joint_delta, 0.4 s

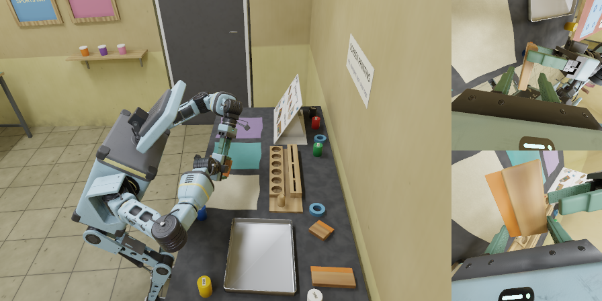R joints 133 45 -84 121 89 -47 -73, 500 -27 202, 34 71 -62, 26 56 78, 75. L joints 139 29 -82 88 -47 82 38, 486 28 249, -26 -56 -78, -33 -71 62, 50. Torso joints 305. Base. Camera 619 -1171 1112, -8 81 -58, 100 4 -9

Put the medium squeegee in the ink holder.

R500500500500501500500490 L481494490533480462515498
